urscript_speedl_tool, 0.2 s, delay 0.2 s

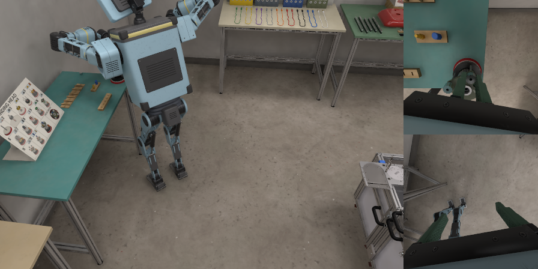R -230 1115 2122, -1 100 -1, 84 1 55, 110. L -667 1160 1937, 0 100 0, 36 0 93, 20. Base. Camera 2107, -1 70 72, 100 2 0

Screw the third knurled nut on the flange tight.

speedl(in_tool([0.000, 0.000, 0.000, 0.00, 0.00, 0.00]), a=5) # right
rq_move(0) # right
speedl(in_tool([0.000, 0.000, 0.005, 0.00, 0.00, 0.54]), a=5) # left
rq_move(254) # left
set_base([0.000, 0.000, 0.00])
